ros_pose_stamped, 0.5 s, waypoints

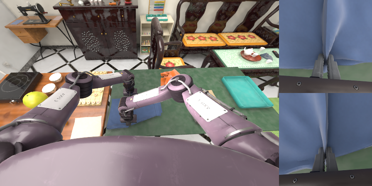R 318 85 777, 1 0 -100, 4 -100 0, 4. L 534 93 779, 0 -1 -100, -4 100 -1, 8. Base. Head 2 58. Camera 124 3 1517, 53 2 -85, 4 -100 0
right_pose: {position: {x: 0.3178, y: 0.0852, z: 0.7769}, orientation: {x: 1.000, y: 0.020, z: 0.003, w: 0.001}}
right_gripper: {position: 0.0037}
left_pose: {position: {x: 0.5342, y: 0.0925, z: 0.7793}, orientation: {x: -0.022, y: 1.000, z: -0.004, w: 0.001}}
left_gripper: {position: 0.0079}
base: {forward: 0.0000, left: 0.0000, turn_left: 0.000}
head: {pan: 0.037, tilt: 1.004}

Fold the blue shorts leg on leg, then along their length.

right_pose: {position: {x: 0.3178, y: 0.0852, z: 0.8049}, orientation: {x: 1.000, y: 0.020, z: -0.002, w: -0.001}}
right_gripper: {position: 0.0009}
left_pose: {position: {x: 0.5341, y: 0.0945, z: 0.8053}, orientation: {x: -0.022, y: 1.000, z: 0.001, w: 0.001}}
left_gripper: {position: 0.0066}
base: {forward: 0.0003, left: -0.0003, turn_left: 0.000}
head: {pan: 0.038, tilt: 1.004}
